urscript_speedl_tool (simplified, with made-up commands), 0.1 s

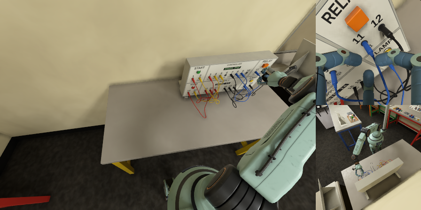R 705 536 632, 0 46 89, 37 82 -43, 23, tips 0 -20 132, 17 10 132, -17 10 132. Base. Head -9 54. Camera 762, 0 81 58, 100 0 0

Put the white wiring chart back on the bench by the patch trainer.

speedl(in_tool([-0.013, -0.002, -0.155, -0.49, -0.33, -0.75]), a=5)
rq_move(214)
set_thumb([0.000, 0.000, 0.000])
set_index([0.000, 0.000, 0.000])
set_middle([0.000, 0.000, 0.000])
set_base([0.000, 0.000, 0.00])
set_head([0.00, 0.00])
